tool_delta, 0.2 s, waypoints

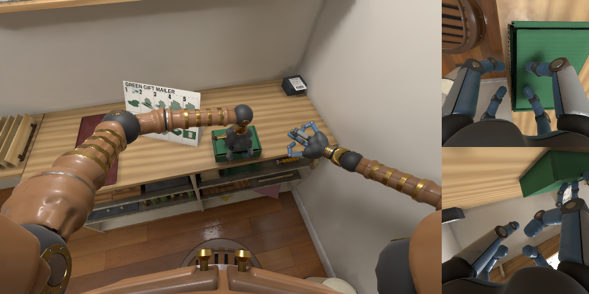R 342 768 560, -61 34 71, -55 -83 -7, 15, tips 0 -1 179, 34 0 132, 0 34 132, -35 0 132. L 78 832 509, -1 100 6, -81 -4 59, 68, tips 0 44 179, 44 0 179, 0 -44 178, -44 -1 179. Base. Head 1 57. Camera 922, 0 84 54, 100 0 0

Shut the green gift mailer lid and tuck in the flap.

R473493494509488530500t500499500i500500500m500500500r500500501 L501499509501500500501t500500500i500500500m500500500r500501500 B500500500
